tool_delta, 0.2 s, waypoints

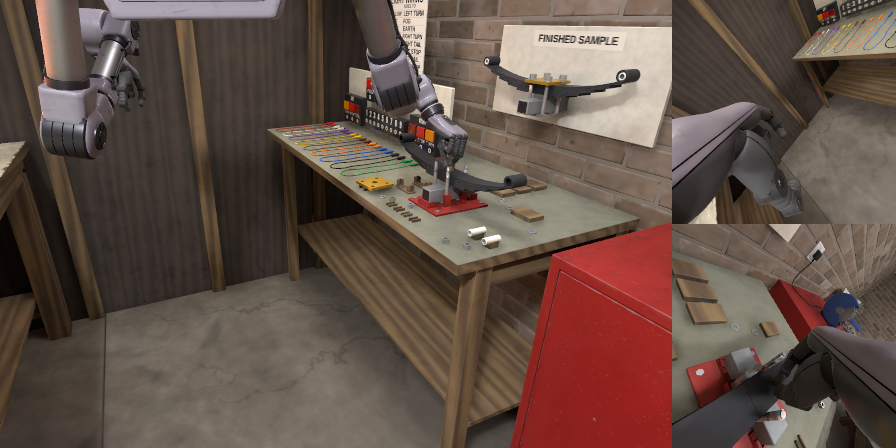R 320 374 1224, -4 99 -14, 80 -5 -60, 0, tips 13 36 124, 20 44 120, 5 44 68, -11 41 60, -27 38 54. L -536 209 1208, 0 100 0, 6 0 -100, 38, tips 15 -10 115, 24 -82 117, 5 -43 74, -11 -40 66, -27 -38 59. Base. Camera 1353, 0 41 91, 100 1 0

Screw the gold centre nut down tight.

R497503504499499500509t502493501i502521507m500500506r500499505l500500504 L500501500500500500499t500500500i500500500m500500500r500500500l500500500 B500500500
